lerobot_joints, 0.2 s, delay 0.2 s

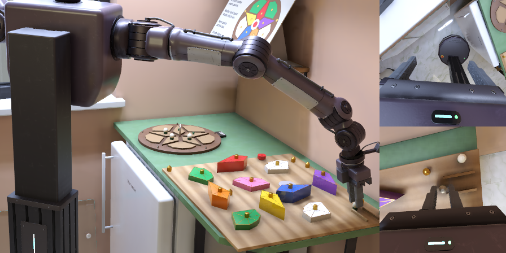R joints 80 93 -137 43 -28 32 -57, 171 -849 40, 13 -21 -97, -84 -54 0, 24. L joints -9 139 43 124 -77 53 154, 358 216 415, 0 0 -100, 0 -100 0, 110. Torso joints 841. Base. Camera -1447 -763 755, 92 24 -32, 27 -96 5
{"right_j1.pos": 79.9, "right_j2.pos": 93.0, "right_j3.pos": -137.1, "right_j4.pos": 42.6, "right_j5.pos": -28.4, "right_j6.pos": 31.9, "right_j7.pos": -57.1, "right_grip.pos": 22, "left_j1.pos": -8.8, "left_j2.pos": 138.9, "left_j3.pos": 42.8, "left_j4.pos": 123.5, "left_j5.pos": -76.7, "left_j6.pos": 53.5, "left_j7.pos": 153.7, "left_grip.pos": 100, "t1.pos": 841.2, "forward.pos": 0.0, "left.pos": 0.0, "turn_left.pos": 0.0}

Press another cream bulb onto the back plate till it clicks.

{"right_j1.pos": 77.6, "right_j2.pos": 91.3, "right_j3.pos": -141.5, "right_j4.pos": 42.7, "right_j5.pos": -21.1, "right_j6.pos": 33.4, "right_j7.pos": -50.3, "right_grip.pos": 0, "left_j1.pos": -8.8, "left_j2.pos": 138.9, "left_j3.pos": 42.8, "left_j4.pos": 123.5, "left_j5.pos": -76.7, "left_j6.pos": 53.5, "left_j7.pos": 153.7, "left_grip.pos": 100, "t1.pos": 841.2, "forward.pos": 0.0, "left.pos": 0.0, "turn_left.pos": 0.0}
